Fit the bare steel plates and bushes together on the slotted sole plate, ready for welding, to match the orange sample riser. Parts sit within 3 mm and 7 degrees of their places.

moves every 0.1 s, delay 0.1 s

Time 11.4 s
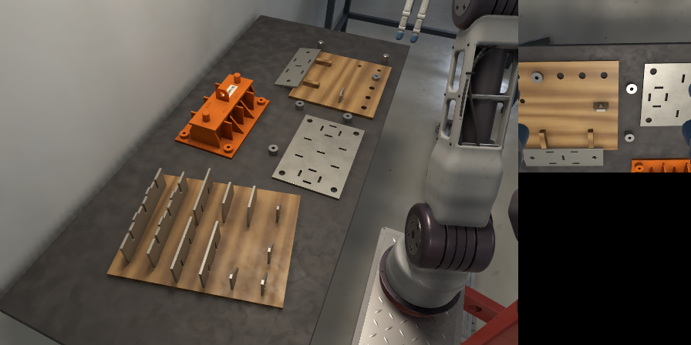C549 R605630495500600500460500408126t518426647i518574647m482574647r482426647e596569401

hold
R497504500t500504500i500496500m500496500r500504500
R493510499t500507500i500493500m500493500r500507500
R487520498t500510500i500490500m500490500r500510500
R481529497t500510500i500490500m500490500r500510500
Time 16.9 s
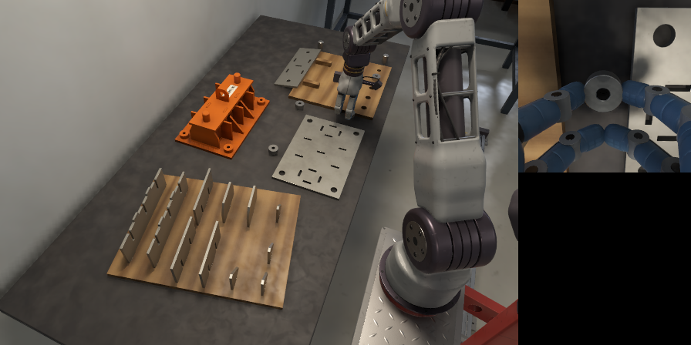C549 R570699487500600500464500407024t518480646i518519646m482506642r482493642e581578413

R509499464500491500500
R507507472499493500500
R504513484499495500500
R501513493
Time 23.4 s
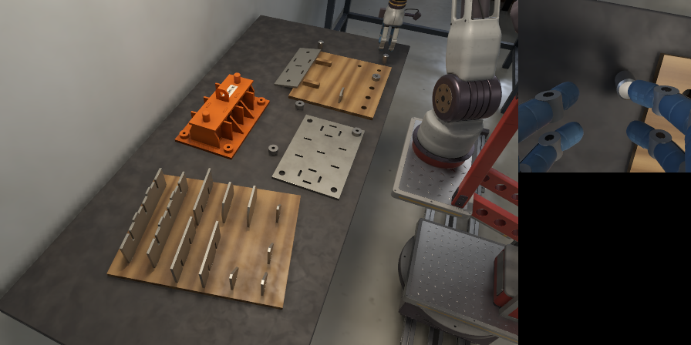C549 R622694580500600500477500403037t518473647i518526646m482526646r482474647e631569509

R487497474
R483497465
R479495457
R477495455
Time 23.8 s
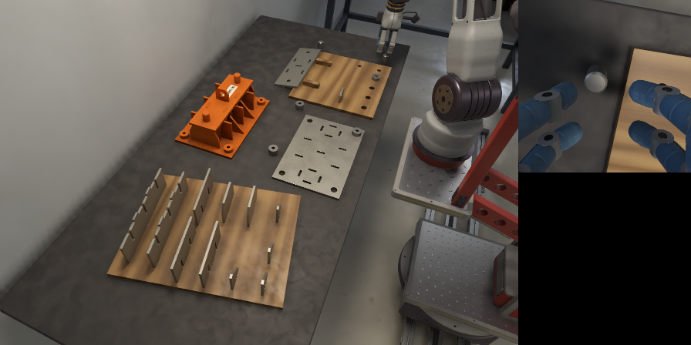C549 R618693570500600500477500403039t518472647i518527647m482528646r482473647e630566503

R477496455
R478499457
R482505463
R485510471
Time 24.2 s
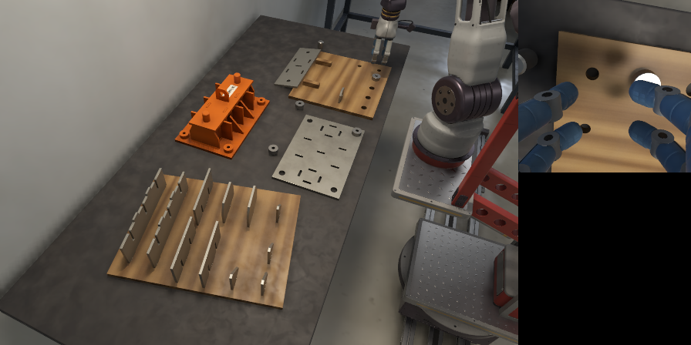C549 R609692553500600500477500403039t518472647i518527647m482528646r482473647e627560491

R491514483
R495515493
R499511499
hold
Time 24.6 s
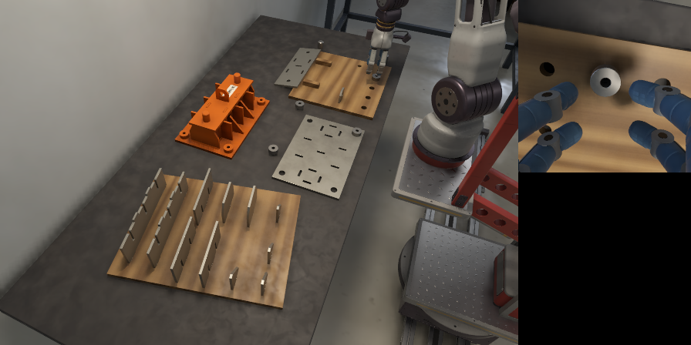C549 R604697545500600500477500403039t518472647i518527647m482528646r482473647e625560489

hold
hold
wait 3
R500500501
hold
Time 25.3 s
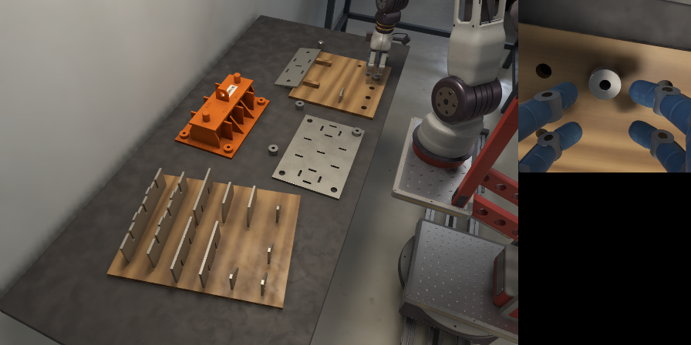C549 R604698545500600500477500403039t518472647i518527647m482528646r482473647e625561490

hold
hold
R500508499
R499515499
R499518499
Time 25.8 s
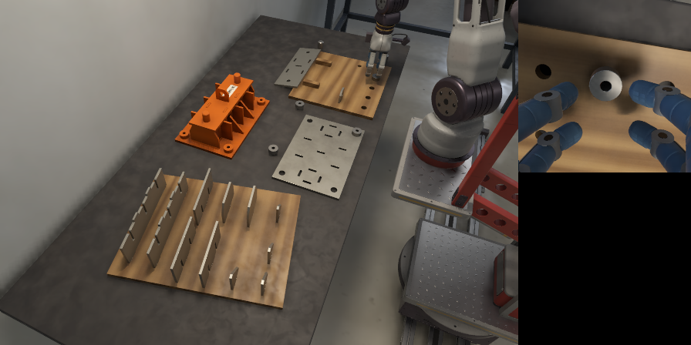C549 R604700545500600500477500403039t518472647i518527647m482528646r482473647e624561491

R499513499
R500507500
hold
R500500501
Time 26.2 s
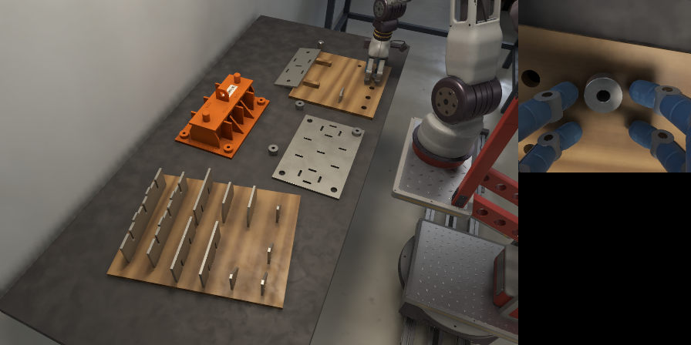C549 R604705545500600500477499403039t518472647i518527647m482528646r482473647e622563496

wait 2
R499501500t500503500i500497500m500497500r500504500
R498501500t500507500i500493500m500493500r500507500
R498501500t500510500i500490500m500490500
Rt500505500i500495500m500496500r500505500
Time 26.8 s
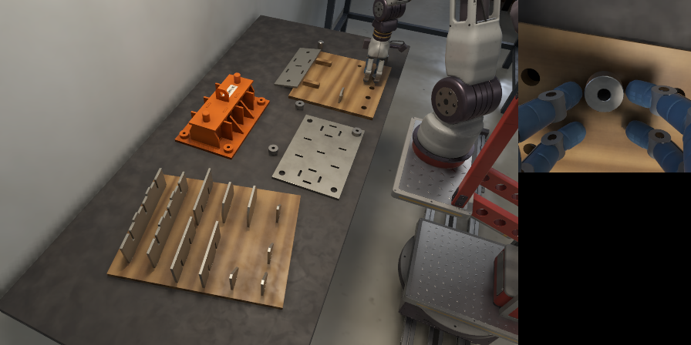C549 R604705545500600500477500403030t518477647i518523647m482524646r482477647e622563496

Rt500500499i500499500m500495500r500505500
Rt500504499i500495498m500497499r500504499
Rt500509497i500488496m500491497r500509497
Rt500513496i500483494m500486494r500514494
